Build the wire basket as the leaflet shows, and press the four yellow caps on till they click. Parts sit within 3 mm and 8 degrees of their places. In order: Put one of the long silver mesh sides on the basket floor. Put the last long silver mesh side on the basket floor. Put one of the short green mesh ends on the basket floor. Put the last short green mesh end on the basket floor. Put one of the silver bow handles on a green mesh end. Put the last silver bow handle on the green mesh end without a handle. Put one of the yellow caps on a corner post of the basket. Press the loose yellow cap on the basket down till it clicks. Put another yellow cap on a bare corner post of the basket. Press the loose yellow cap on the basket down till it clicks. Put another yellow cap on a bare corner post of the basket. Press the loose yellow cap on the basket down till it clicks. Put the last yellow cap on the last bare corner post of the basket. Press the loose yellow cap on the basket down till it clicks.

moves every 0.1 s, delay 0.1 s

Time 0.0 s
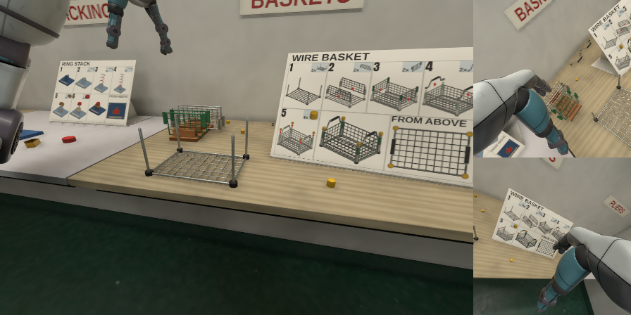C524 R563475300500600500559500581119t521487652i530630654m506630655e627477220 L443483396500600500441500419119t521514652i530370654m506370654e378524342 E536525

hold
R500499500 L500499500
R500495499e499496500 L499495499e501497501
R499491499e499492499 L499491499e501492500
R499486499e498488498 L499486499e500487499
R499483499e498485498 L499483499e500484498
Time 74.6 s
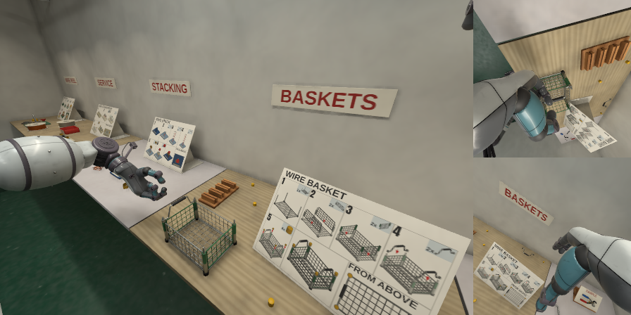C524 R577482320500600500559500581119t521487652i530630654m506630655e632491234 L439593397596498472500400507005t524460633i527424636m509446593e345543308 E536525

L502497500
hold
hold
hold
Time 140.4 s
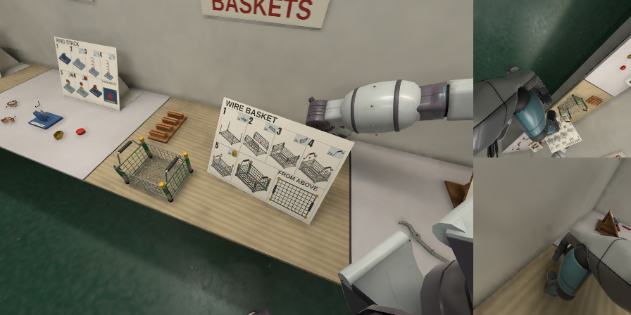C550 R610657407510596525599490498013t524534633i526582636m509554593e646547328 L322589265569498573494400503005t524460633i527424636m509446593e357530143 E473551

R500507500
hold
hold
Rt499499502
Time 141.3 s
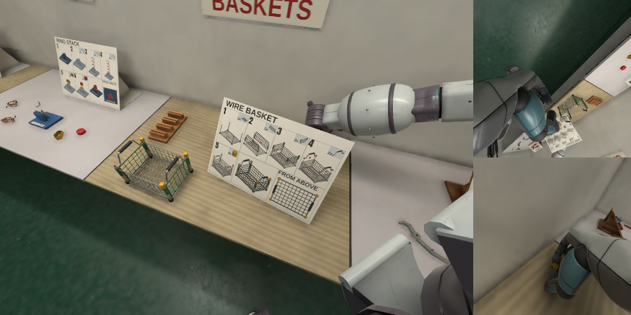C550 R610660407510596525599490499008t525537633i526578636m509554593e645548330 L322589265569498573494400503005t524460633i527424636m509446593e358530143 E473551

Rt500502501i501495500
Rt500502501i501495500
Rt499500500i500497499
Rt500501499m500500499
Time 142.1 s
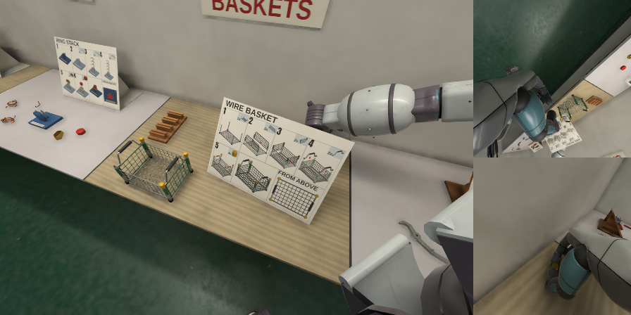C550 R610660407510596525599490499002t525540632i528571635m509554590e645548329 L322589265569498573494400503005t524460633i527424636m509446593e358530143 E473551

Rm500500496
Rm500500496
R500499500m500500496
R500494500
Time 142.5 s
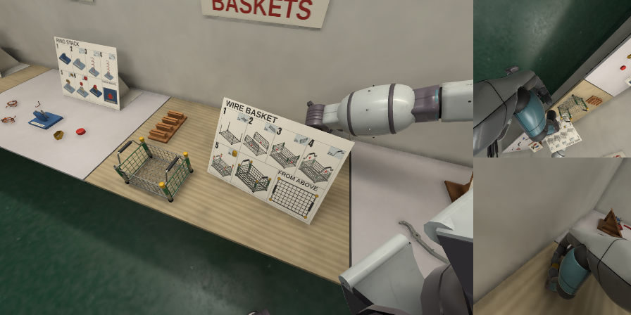C550 R610660407511596525599489499002t524540633i528571635m509554585e645548330 L322589265569498573494400503005t524460633i527424636m509446593e358530143 E473551

R500487500m500500496
R497480498
R494475496500501501500
R494472496m500502498
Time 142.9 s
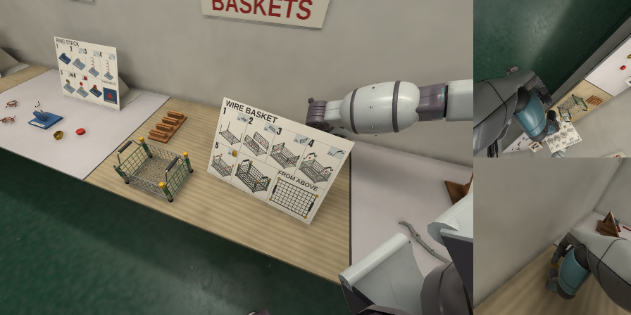C550 R610655406511596525599489499002t524540633i528571635m509554580e647547327 L322589265569498573494400503005t524460633i527424636m509446593e357530142 E473551

R495471497
R495471499
R495472500
R495477500
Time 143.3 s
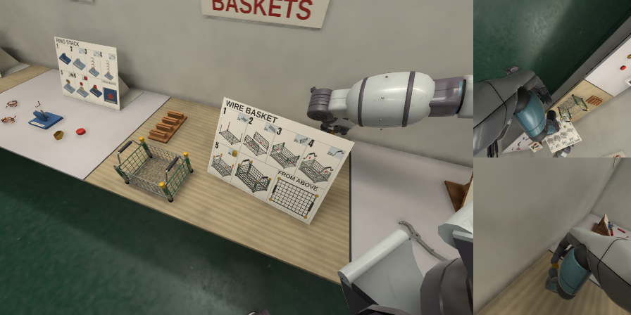C550 R607643405510596525600490498003t524540633i528571635m509556578e650545324 L322589265569498573494400503005t524460633i527424636m509446593e357530143 E473551

R496484500
R498492500
hold
hold
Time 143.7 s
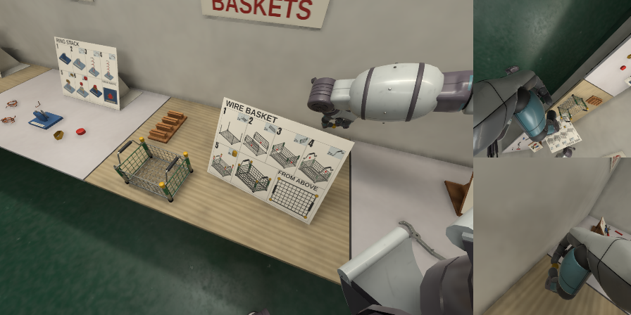C550 R606635405510596525599490498003t524540633i528571635m509556578e651545322 L322589265569498573494400503005t524460633i527424636m509446593e358530143 E473551

R500492500
R499482500
R496469500
R491461500500499500500
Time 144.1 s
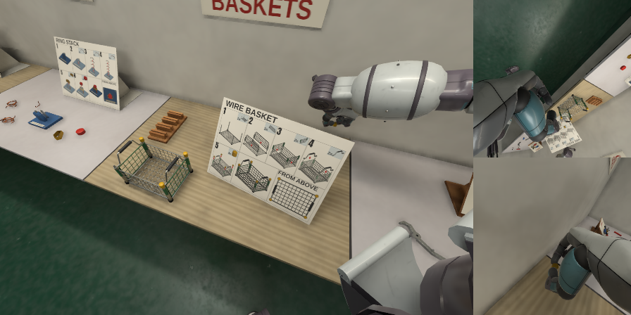C550 R606632405510596525599490498003t524540633i528571635m509556578e652544321 L322589265569498573494400503005t524460633i527424636m509446593e357530142 E473551

R483456499500496500500
R475455499500492500500
R468458498500487500500
R463462496500483500500e498491504
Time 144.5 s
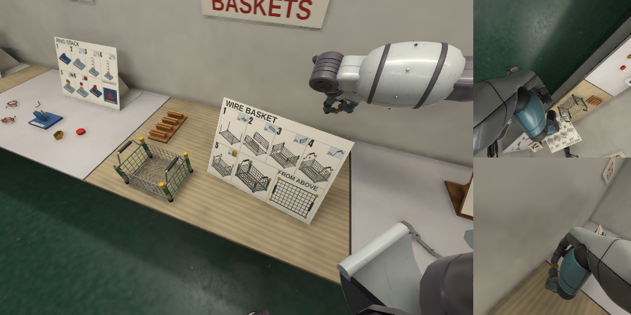C550 R599614405508596526599490504003t524540633i528571635m509556578e653542320 L322589265569498573494400503005t524460633i527424636m509446593e357530143 E473551

R459467495500481500500e497491504
R453468494500478500500
R451473492499478500500
R452479491499479500500
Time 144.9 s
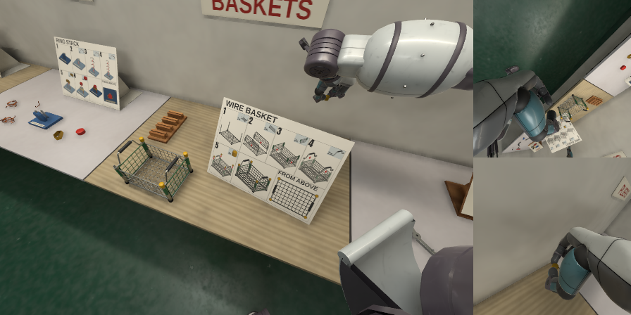C550 R582599403501596528595490530003t524540633i528571635m509556578e652539322 L322589264569498573494400503005t524460633i527424636m509446593e357530143 E473551

R451481492500480500500
R450483491500479500500
R449485491500479501500
R450487490500479501500
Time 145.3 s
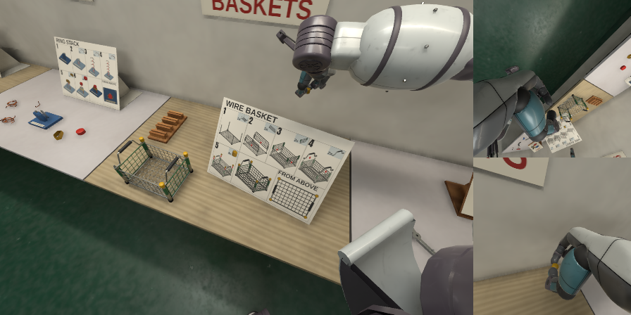C550 R561590399494596526581489557003t524540633i528571635m509556578e647537327 L322589264569498573494400503005t524460633i527424636m509446593e358530142 E473551

R449489489500479501500e487491514
R448491489500479501500t502504499i500496499e485488515
R448492489500479501500
R448494489499479500500
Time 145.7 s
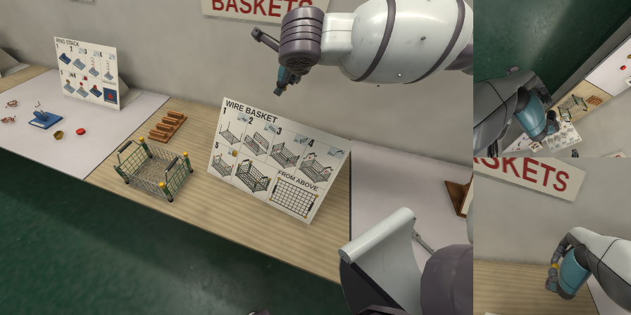C550 R538586395486596523560489579003t524540633i527571635m509556578e641533334 L322589265569498573494400503005t524460633i527424636m509446593e357530143 E473551

R448496488499479501500
R448497488500479501500e482492516
R448498488500479501500e481490516
R447498488500479501500
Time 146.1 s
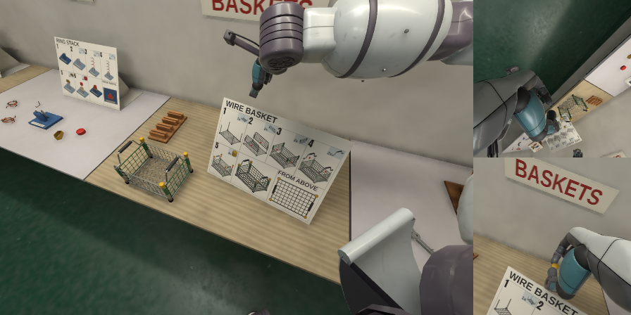C550 R516584389480596518534490594003t525540633i527571636m509556578e632530341 L322589265569498573494400503005t524460633i527424636m509446593e357530143 E473551

R447500488500479501500
R447502487500479501500e476496517
R448503487499478501500e475496516
R448504487499478502500e474497515
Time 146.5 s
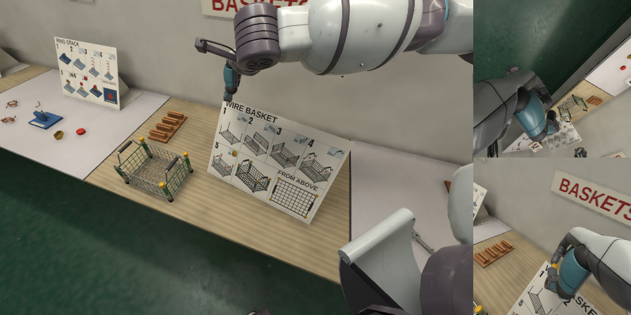C550 R494583384476597511504489599003t525540633i527571636m509556578e621527349 L322589265569498573494400503005t524460633i527424636m509446593e357530143 E473551

R448506487500479502500e474497515
R448505487500479502500
R448508487500478501500
R448511486499478501500e468502515
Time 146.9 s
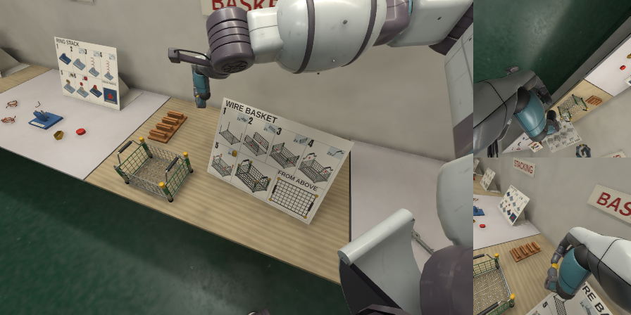C550 R472585378474596503473490596003t525540633i527571636m509556578e609525356 L322589265569498573494400503005t524460633i527424636m509446593e357530143 E473551

R448511486499478501500e467500514
R449511486500478501500e465503514
R449514485500477501500e464504513
R449516485499477501500e462507513
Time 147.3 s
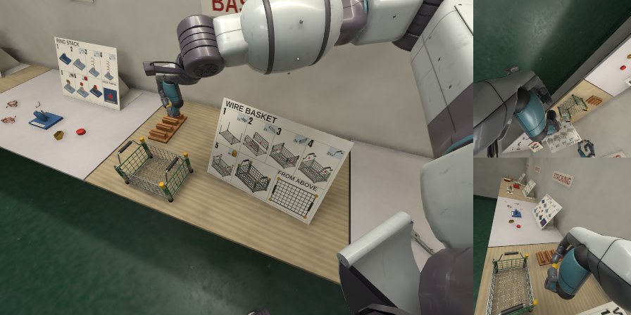C550 R450589371475597494444490582003t525540633i527571636m509556578e594525363 L322589265569498573494400503005t524460633i527424636m509446593e357530143 E473551

R449515486499477502500e460505511
R451521485499477501500e458506510
R451520486500476502500e456503507
R453523485500476501500
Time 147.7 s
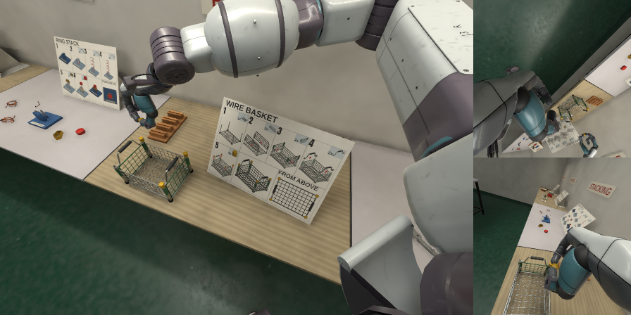C550 R429596363479597486419491559003t525540633i527571636m509556578e576526367 L322589264569498573494400503005t524460633i527424636m509446593e358530142 E473551

R454528485499475501500
R456531485499475501500
R460534486499475501500t500504498
R464537487499475501500
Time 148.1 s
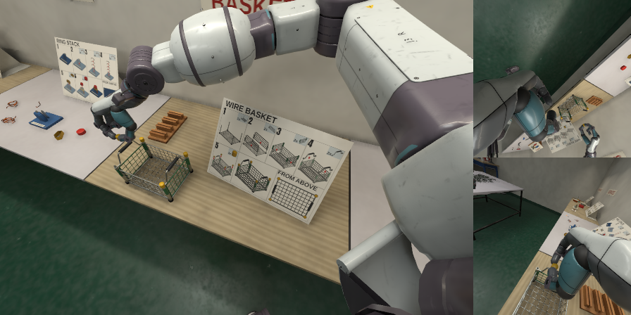C550 R410607357485597479404491526003t525540633i527571636m509556578e555532370 L322589265569498573494400503005t524460633i527424636m509446593e357530143 E473551

R471540489499477501500
R479540491500480501500e469551494
R488533495500485501500e478538494
R494524497500490501500e487526495
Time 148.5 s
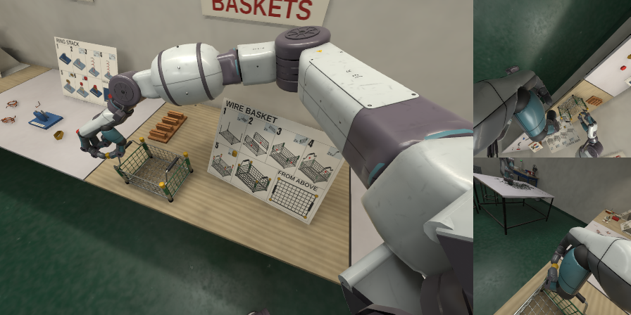C550 R398623351493596474401491492003t525540633i527571636m509556578e539553368 L322589265569498573494400503005t524460633i527424636m509446593e358530143 E473551

R499513500500495501500e495513497
R500505500e499505499
hold
R500501499
